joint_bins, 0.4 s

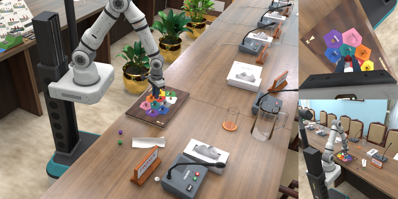R joints -4 29 125 -1 26 -43, 482 26 90, 0 -1 -100, -73 68 0, 21. Torso joints 486. Base. Camera 781 -1366 1105, -19 78 -59, 97 26 3

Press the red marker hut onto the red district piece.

103 140 115 128 129 153 0 128 128 128 128
